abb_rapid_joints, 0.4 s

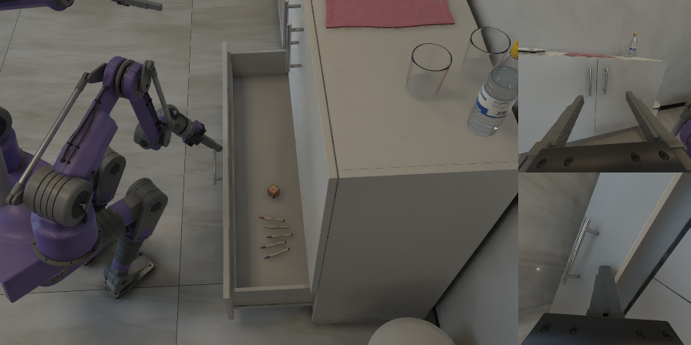R joints -22 67 157 -46 65 151, 499 -85 157, 46 -45 -76, 75 -26 61, 0. L joints 9 -4 106 92 72 86, 479 22 750, 45 -89 -7, -88 -45 16, 80. Torso joints 5. Camera -182 -962 1626, 40 39 -83, 68 -74 -3
T_ROB_R: MoveAbsJ [-21.8,66.7,157.3,-46.1,65.5,150.8], vmax, fine, tool0;
T_ROB_R: g_MoveTo 0.0;
T_ROB_L: MoveAbsJ [8.7,-3.6,106.0,92.3,71.8,86.2], vmax, fine, tool0;
T_ROB_L: g_MoveTo 80.0;
Set_torso [5.3];

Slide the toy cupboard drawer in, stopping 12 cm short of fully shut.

T_ROB_R: MoveAbsJ [-14.8,67.2,151.1,-43.5,60.3,145.3], vmax, fine, tool0;
T_ROB_L: MoveAbsJ [8.6,-3.5,106.0,92.3,71.8,86.3], vmax, fine, tool0;
